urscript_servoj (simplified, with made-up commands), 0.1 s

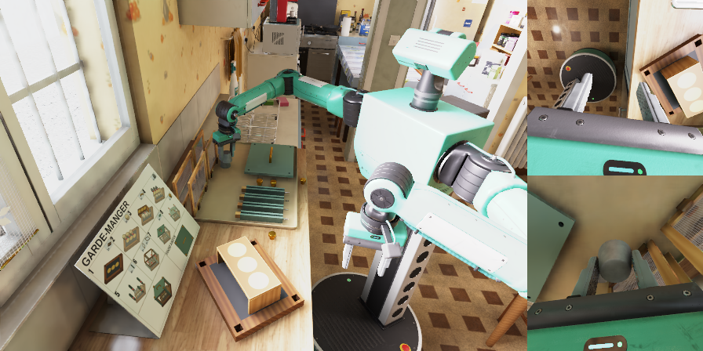R joints 77 82 -83 106 -98 85 100, 496 -525 118, 1 -7 -100, 97 26 -1, 45. L joints 97 62 -77 118 -78 105 -72, 484 301 298, 0 -1 -100, 77 -64 0, 63. Torso joints 730. Base. Camera 896 623 837, -37 -74 -56, -90 43 4
right: servoj([1.3426, 1.4261, -1.4559, 1.8483, -1.7047, 1.4876, 1.7415])
right: rq_move(151)
left: servoj([1.6891, 1.0814, -1.3487, 2.0549, -1.3590, 1.8265, -1.2511])
left: rq_move(109)
set_torso([0.730])
set_base([0.000, 0.000, 0.0000])

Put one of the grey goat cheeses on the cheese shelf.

right: servoj([1.3434, 1.4193, -1.4540, 1.8514, -1.7055, 1.4915, 1.7513])
right: rq_move(164)
set_base([0.000, 0.000, 0.0003])
